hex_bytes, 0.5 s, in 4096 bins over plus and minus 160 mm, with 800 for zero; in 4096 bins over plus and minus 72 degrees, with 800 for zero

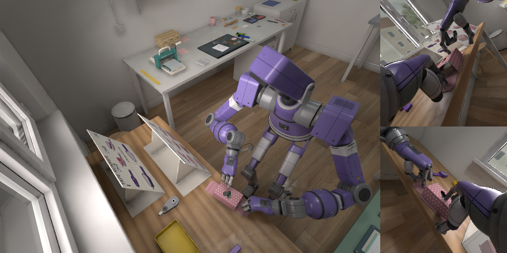R 117 954 510, -8 97 -23, -33 -24 -91, 45, tips 14 5 121, 15 88 122, 6 43 75, -10 40 66. L 174 991 391, -51 86 5, 83 50 -25, 0, tips 21 -44 80, 17 -50 125, 6 -44 74, -10 -40 66. Base. Camera 1001, -6 73 69, 100 9 0

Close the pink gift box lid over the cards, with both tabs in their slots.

80080080080080080087A80E80B800800800800800800800800800800800800800800800800FFF800800800800800800800800800800800800800800800
